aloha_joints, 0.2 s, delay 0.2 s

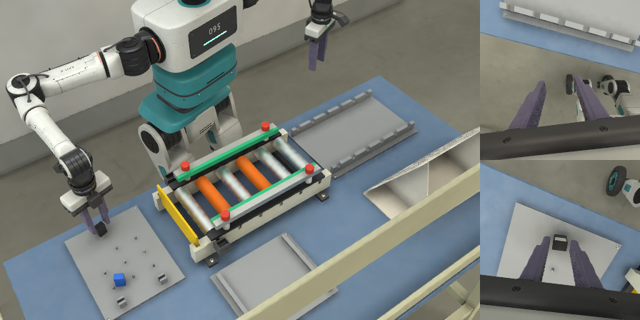R joints 93 114 -100 107 -93 84 -7, 238 -585 44, 0 0 -100, -1 100 0, 37. L joints 118 73 -104 130 -76 95 -115, 331 296 159, 0 0 -100, 16 -99 0, 52. Torso joints 377. Base. Camera 1141 -926 1248, -47 48 -74, 73 68 -2
[2.051, 1.280, -1.818, 2.265, -1.330, 1.650, -2.002, 0.41, 1.629, 1.986, -1.739, 1.871, -1.625, 1.467, -0.117, 0.29, 0.377, 0.000, 0.000, 0.000]

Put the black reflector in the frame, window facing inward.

[2.051, 1.280, -1.818, 2.265, -1.331, 1.649, -2.001, 0.40, 1.617, 1.979, -1.768, 1.865, -1.631, 1.426, -0.124, 0.29, 0.377, 0.000, 0.000, 0.000]
